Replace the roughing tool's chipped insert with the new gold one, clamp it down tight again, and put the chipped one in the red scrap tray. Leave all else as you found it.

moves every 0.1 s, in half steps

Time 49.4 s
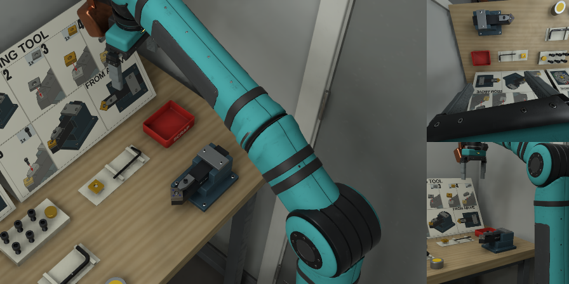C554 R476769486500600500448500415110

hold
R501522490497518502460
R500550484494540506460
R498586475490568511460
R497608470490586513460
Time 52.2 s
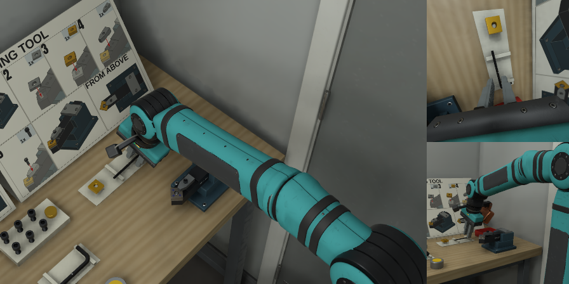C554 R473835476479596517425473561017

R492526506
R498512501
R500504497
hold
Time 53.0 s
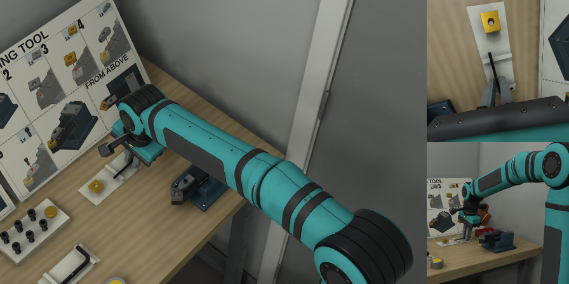C554 R472839477485598513424480562005

hold
hold
R502494499
R502474496499498498500
R505448493496494495500
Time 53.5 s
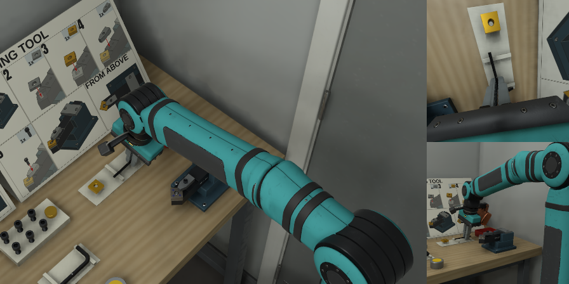C554 R472836477485598512424480562004

R515424483489476483500
R526410472482456468500
R538404464476438453500
R547402462476428442500
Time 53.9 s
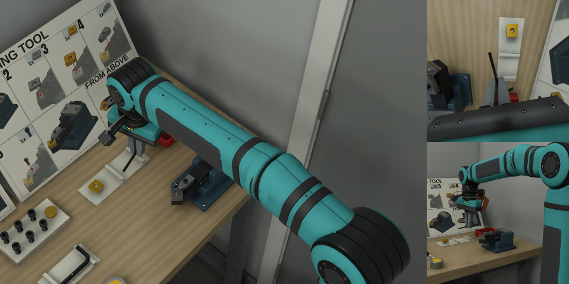C554 R476821472503600500408503539004

R553410458479422435500
R561422455486422431500
R571440450495422429500
R579456445504422431500
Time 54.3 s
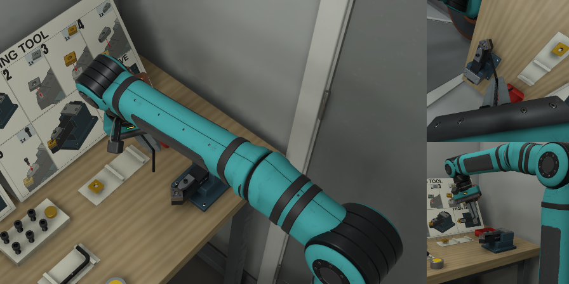C554 R487808464543590505410543492004

R584470439514420432500
R585480436522420435500
R580484438530422440500
R575488443534426445500
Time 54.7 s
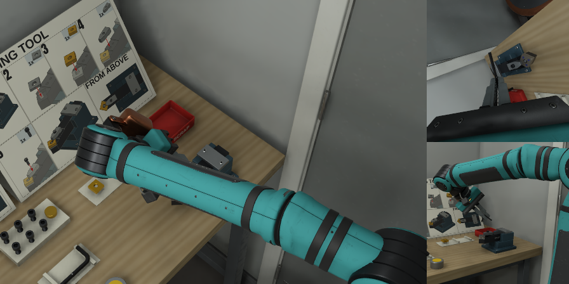C554 R502805453562565544446576464004

R557500454529442459500
R537516468522460474500
R518524484512480487500
R507524493
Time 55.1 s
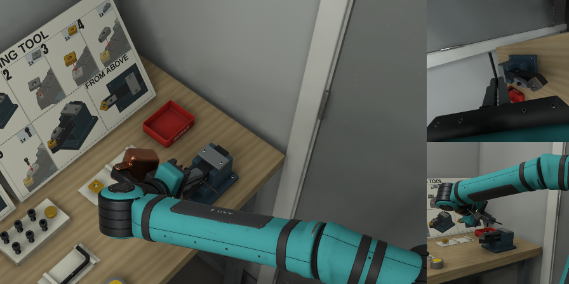C554 R508807448559547566468588465004

R503514500
R503506500
hold
hold
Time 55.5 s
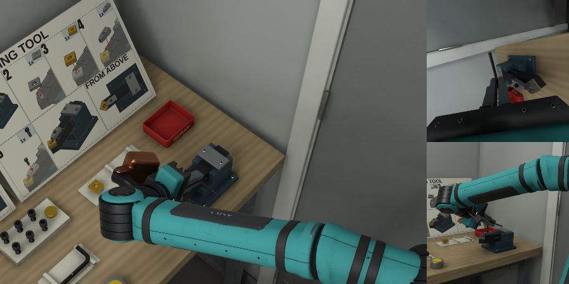C554 R508809448559547566468588465004

hold
R501502501500494500500
R503506503499488501500
R504508502
R503508500498492501500
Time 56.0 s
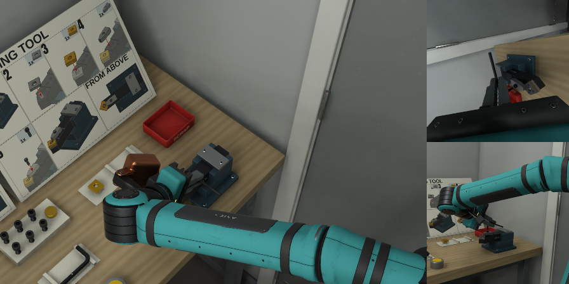C554 R509810449555548568470588463004

R501508502500494500500
R501506502500492500500
R500502497500502500500
R501500494500512500500
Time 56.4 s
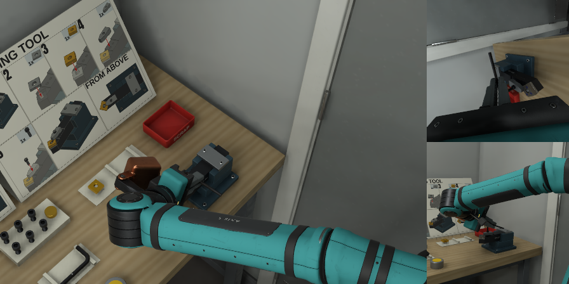C554 R509811449553548570471588462004

R501500494500510500500
R504502499500500500500
hold
hold
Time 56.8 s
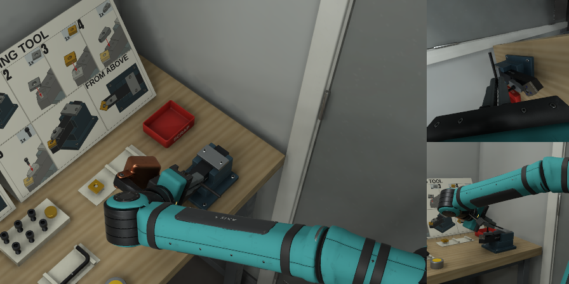C554 R509811448555548569470588463004

R500502500
hold
hold
R502500499
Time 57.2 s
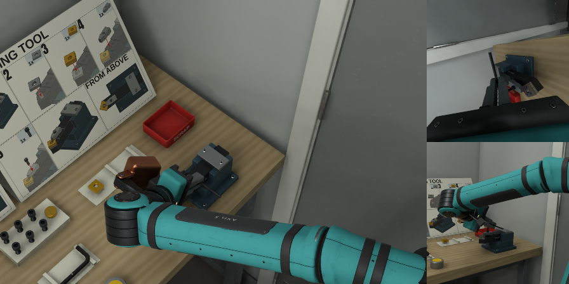C554 R509811449555547569470588463004

hold
R502500499497496500500
R503498500500490500500
R504496505500480500500
R505494506498474501500
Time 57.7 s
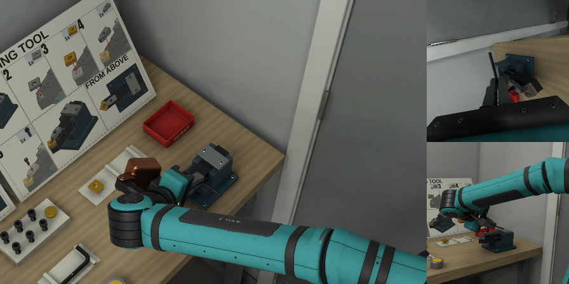C554 R509812449551548571472588461004

R506492505498472501500
R505494504500476500500
R504494502502482499500
R503496496502500499500
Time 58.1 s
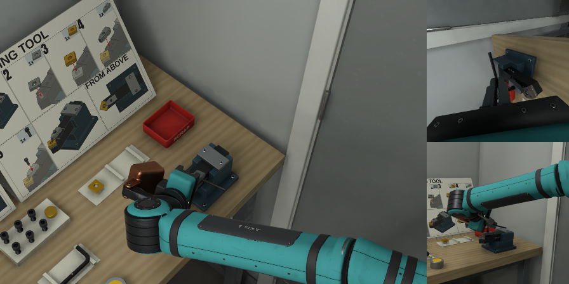C554 R509812450539549578479587456004

R503496492500516500500
R503498492500514500500
R504498498500500500500
hold
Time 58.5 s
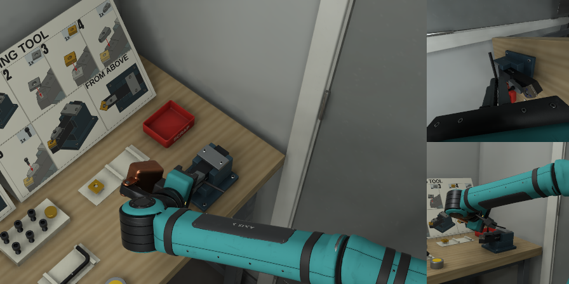C554 R509812450543548576476587458004

R503500501
hold
hold
R504500503499482498500
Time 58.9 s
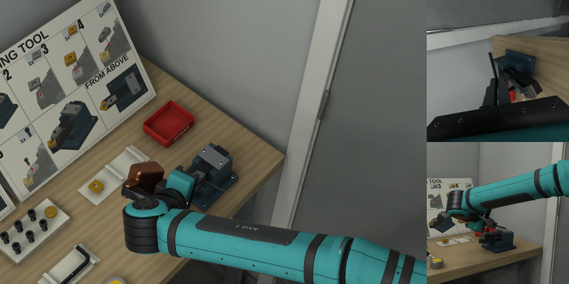C554 R509812450542548577477588457004

R504500507500464500500
R504500512500452500500
R503500512500450500500
R502498512501450497500
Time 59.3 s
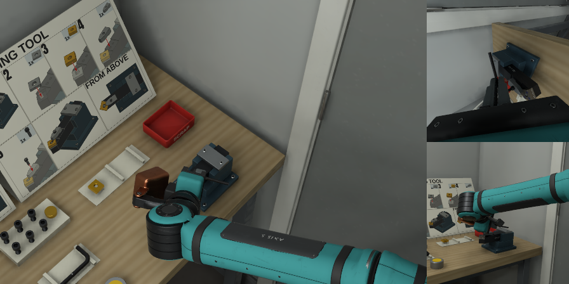C554 R510812452521549585488587453004

R501498512501450498500
R500498510502450498500
R499498508500454498500
R500498504500468498500
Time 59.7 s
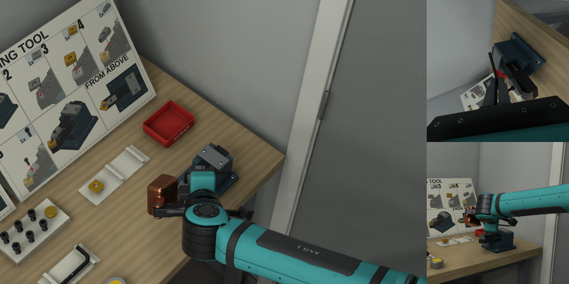C554 R509812454494548587503588452004

R502498502500484498500
hold
hold
R502498498
hold
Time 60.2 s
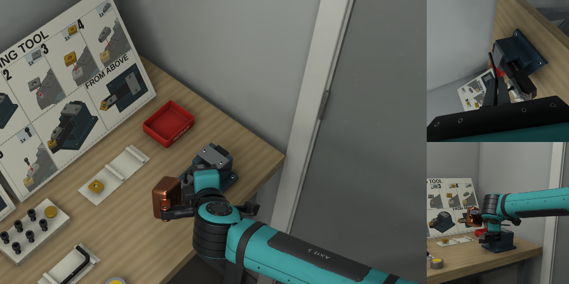C554 R509812455488548587507588452004

R502492498
R502484498498500498500
R500466500498502498500
R497454504494510499500
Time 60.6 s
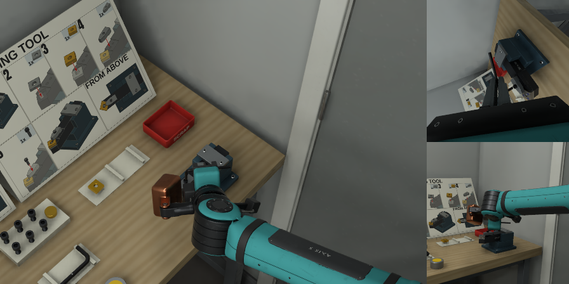C554 R509808455489549587507587452004

R483462516484532500500
R472482526470556500500
R459500535460574503500
R455508537456584507500
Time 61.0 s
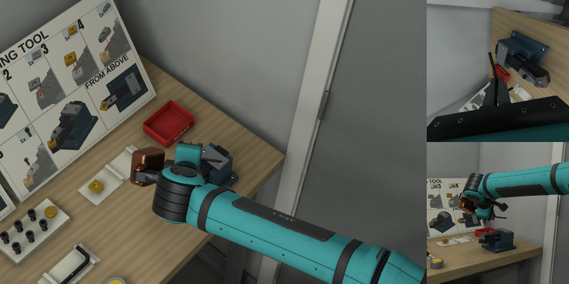C554 R504805459516564575487576437004

R450508535458588514500
R445508532458592520500
R441508530460596528500
R439508531460596534500
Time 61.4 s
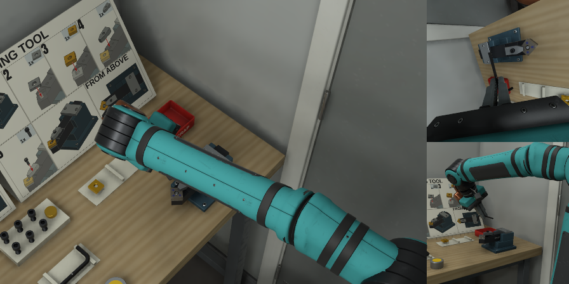C554 R494807465538584539441554440004

R439514530467596541500
R441524528475596544500
R444536524481596547500
R449548521489596550500
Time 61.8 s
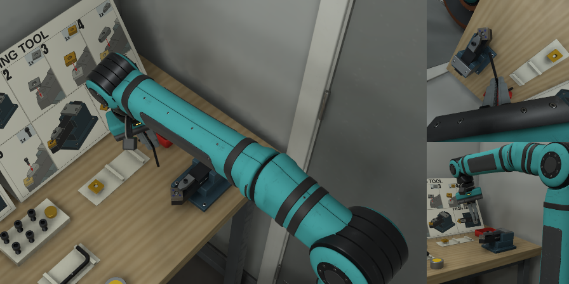C554 R483812470525597504405525482004

R453560520496594553500
R453568521504594553500
R457572522512592550500
R462570525519590545500
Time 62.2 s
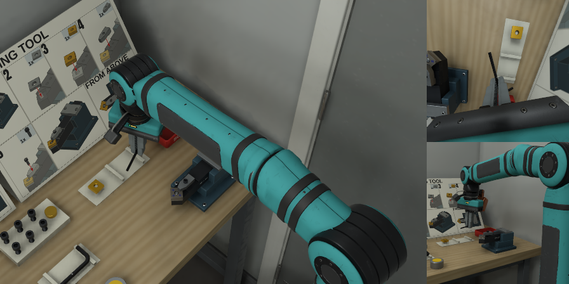C554 R475825474494600500408495539004

R474566522519572536500
R485562514515546524500
R494554506509520511500
R498540501505506504500
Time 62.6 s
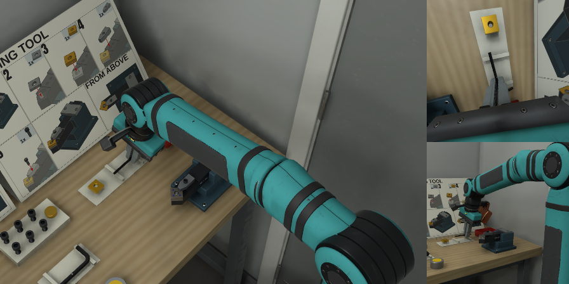C554 R472836477483598511424479562004

R502522499
hold
R502500499500500500500
hold
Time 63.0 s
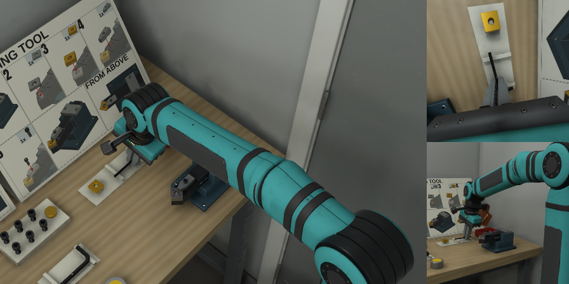C554 R472838477482598512424479562004

hold
R500498497500500500519
hold
hold
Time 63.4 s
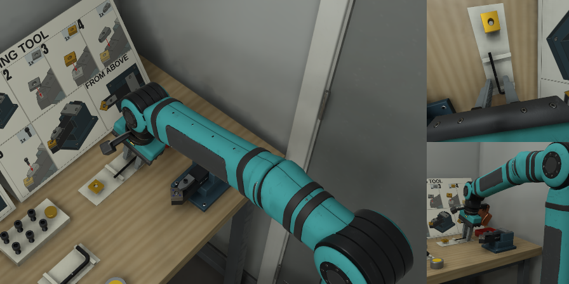C554 R472838477482598511424479562023

hold
hold
R503484497500504500500
R509464495499510498500
R515434490497532497500
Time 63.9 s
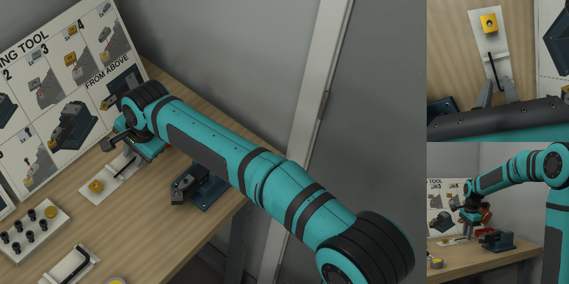C554 R472834477483598512427480565023

R521408485495560494500
R533396474492590491500
R546400458487608491500
R566426440484616492500
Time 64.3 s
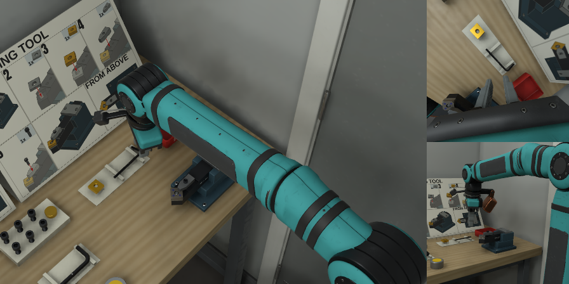C554 R479817472494599512471487595023

R587454423483616495500
R601478412484614499500
R604488408484608502500
R585504424486588502500
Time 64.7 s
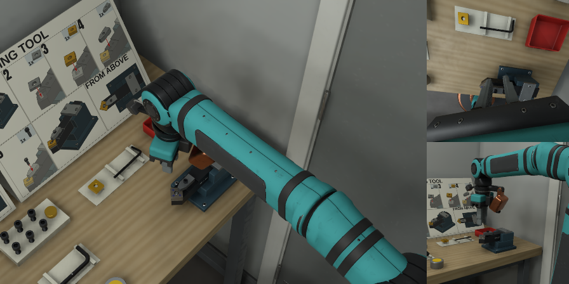C554 R496813457500600504539496592023

R560522448490562501500
R534532474493534499500
R516532488
R507520495
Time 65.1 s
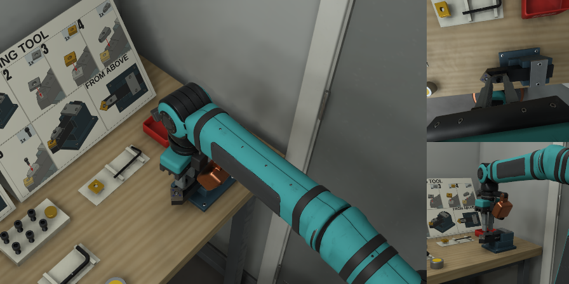C554 R502818452500600500558500582023

R503510498500500500500
hold
hold
R502496499500496500477
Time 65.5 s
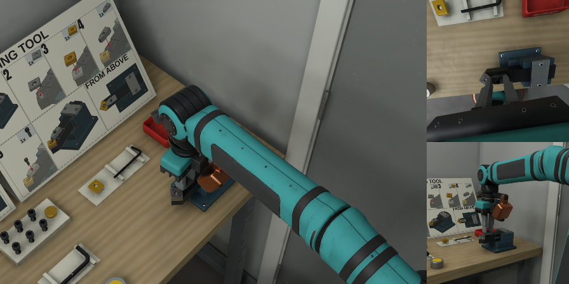C554 R502819452500600500558500582021

R502498499500472500500
R502498499500442500500
R502498499500408500500
R502498499500386500500
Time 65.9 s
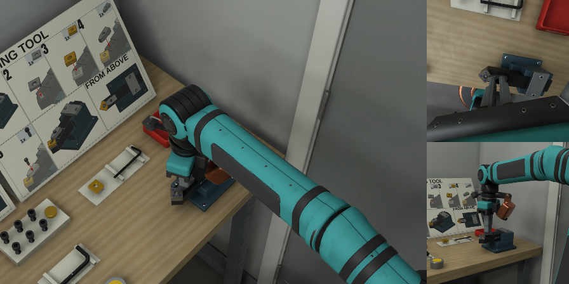C554 R502819452500600500522500598008

R501498497500372500500
R502498498500370500500
R502498498500370500500
R501498498500370500500
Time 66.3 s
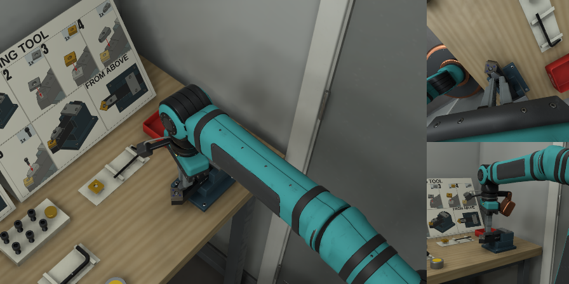C554 R502819452500600500444500583008

R501498498500370500500
R501498498500370500500
R502500499501370502500
R502500499499370503500
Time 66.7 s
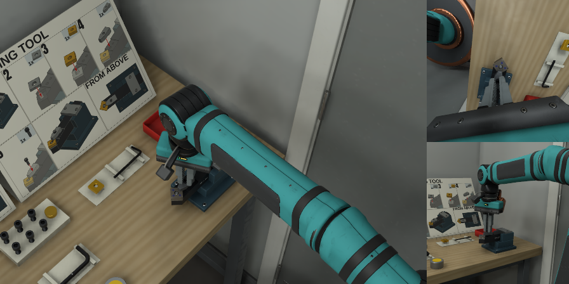C554 R502819452500600500401500516008

R504500499500370500500
R504500500500370500500
R504500499500370500500
R503500499500370500500
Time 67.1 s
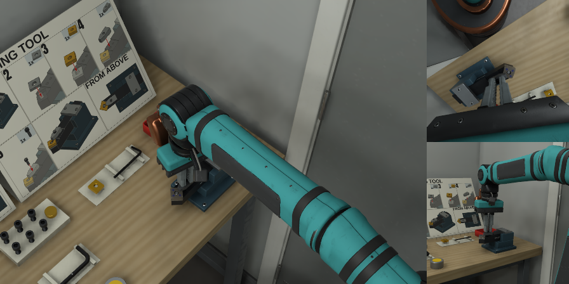C554 R502819452500600500421500439008

R503500499500368500500
R503500500500368500500
R503500501500370500500
R502500499500370500500
